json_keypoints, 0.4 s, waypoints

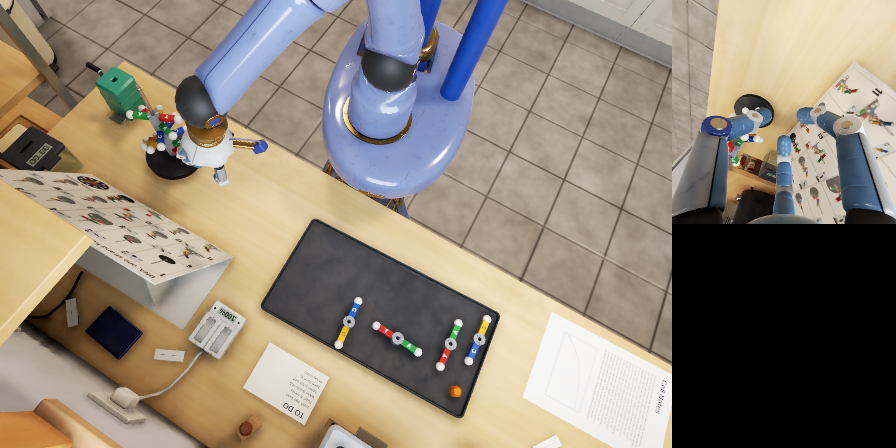R 317 -287 206, -10 -20 -97, 96 -26 -5, 34, tips 0 -25 146, 22 13 147, -22 13 146. Base. Camera 677 28 961, -38 -5 -92, -28 96 6
{"arm": {"points": [329.0, -263.2, 323.0, 290.4, -279.9, 207.4, 342.7, -293.9, 204.7], "thumb": [0.0, -25.0, 146.3], "index": [21.9, 12.8, 146.5], "middle": [-21.6, 12.7, 146.1]}, "base": [0.0, 0.0, 0.000]}

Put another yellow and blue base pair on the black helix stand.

{"arm": {"points": [396.6, -176.4, 289.8, 356.0, -176.7, 173.7, 397.8, -211.6, 171.9], "thumb": [0.0, -25.5, 146.3], "index": [21.9, 12.9, 146.5], "middle": [-21.7, 12.7, 146.1]}, "base": [0.1, 0.1, 0.000]}
